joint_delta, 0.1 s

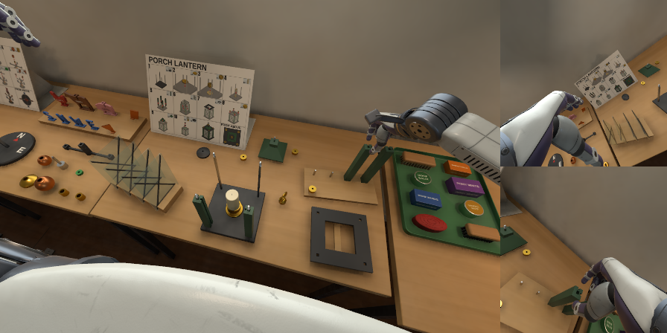R joints 67 51 -74 100 48 -63 48, 615 -228 966, 0 0 -100, 99 10 0, 23, tips 15 20 124, 15 73 126, 6 43 74, -10 40 66, -22 39 59. L joints -3 79 58 114 89 -109 15, 358 485 1269, 0 0 -100, -100 0 0, 96, tips 15 12 123, 21 -106 124, 4 -106 125, -13 -107 122, -28 -104 102. Torso joints 753. Base. Head 14 55. Camera 120 17 1453, 56 14 -82, 24 -97 0

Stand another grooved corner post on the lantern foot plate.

R483496496492483517506500t500500500i500500500m500500500r500500500l501500500 B500500500
